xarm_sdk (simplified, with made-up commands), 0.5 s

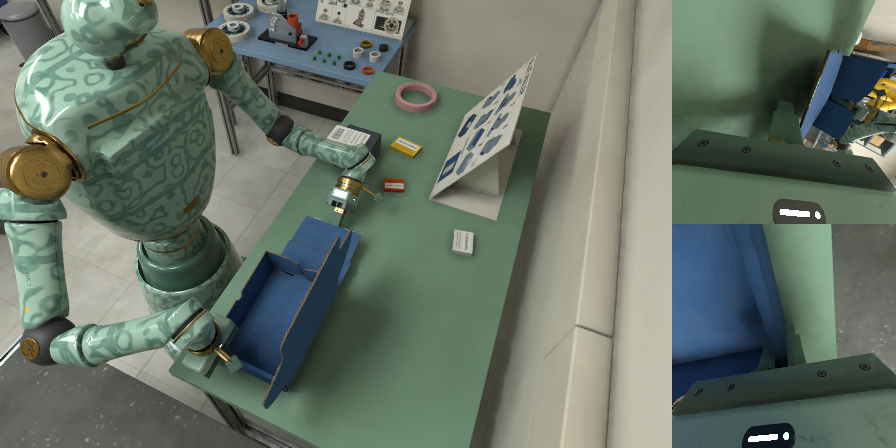R 471 -266 807, 7 13 -99, 9 -99 -12, 9. L 496 136 804, 10 -80 -59, 5 -59 81, 0. Base. Camera 859 -461 1726, -32 54 -78, 87 50 -1
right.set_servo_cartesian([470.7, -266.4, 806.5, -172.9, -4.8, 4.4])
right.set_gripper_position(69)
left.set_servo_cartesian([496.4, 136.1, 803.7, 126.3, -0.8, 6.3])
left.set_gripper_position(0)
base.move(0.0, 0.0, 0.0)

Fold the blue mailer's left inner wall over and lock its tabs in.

right.set_servo_cartesian([470.0, -266.6, 808.1, -173.6, -4.7, 4.5])
right.set_gripper_position(0)
left.set_servo_cartesian([495.3, 137.4, 812.2, 126.6, -1.1, 6.2])
left.set_gripper_position(1)
base.move(0.1, 0.0, 0.0)
